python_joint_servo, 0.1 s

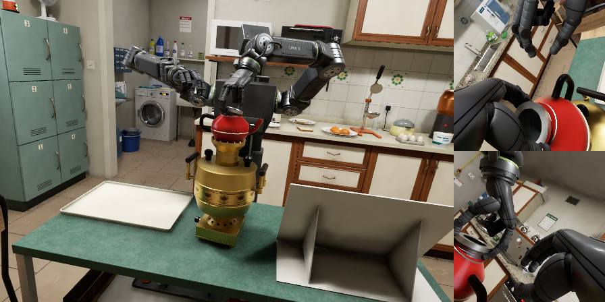R joints 135 55 -125 116 33 -12 82, 563 -102 445, 53 44 -72, 55 47 69, 22, tips 12 22 104, 20 57 105, 5 57 105, -8 34 55, -18 32 50. L joints 129 21 -110 86 108 -59 29, 554 0 415, -1 5 -100, -83 55 4, 50, tips 12 -7 104, 20 -69 105, 5 -70 105, -8 -36 48, -18 -34 44. Torso joints 703. Base. Camera 1371 96 532, -95 -12 -29, -15 99 8
right.servo_j([2.356, 0.954, -2.186, 2.025, 0.581, -0.210, 1.423])
right.gripper.move(0.022)
right.move_thumb(0.012, 0.022, 0.104)
right.move_index(0.020, 0.057, 0.105)
right.move_middle(0.005, 0.057, 0.105)
right.move_ring(-0.008, 0.034, 0.055)
right.move_little(-0.018, 0.032, 0.050)
left.servo_j([2.255, 0.360, -1.921, 1.496, 1.893, -1.022, 0.508])
left.gripper.move(0.050)
left.move_thumb(0.012, -0.007, 0.104)
left.move_index(0.020, -0.069, 0.105)
left.move_middle(0.005, -0.070, 0.105)
left.move_ring(-0.008, -0.036, 0.048)
left.move_little(-0.018, -0.034, 0.044)
torso.move(0.703)
base.move(0.000, 0.000, 0.000)

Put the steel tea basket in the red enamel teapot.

right.move_ring(-0.008, 0.034, 0.054)
right.move_little(-0.018, 0.033, 0.050)
left.servo_j([2.255, 0.356, -1.919, 1.491, 1.897, -1.029, 0.504])
left.gripper.move(0.052)
left.move_thumb(0.012, -0.005, 0.104)
left.move_index(0.020, -0.071, 0.105)
left.move_middle(0.005, -0.072, 0.105)
left.move_ring(-0.008, -0.036, 0.047)
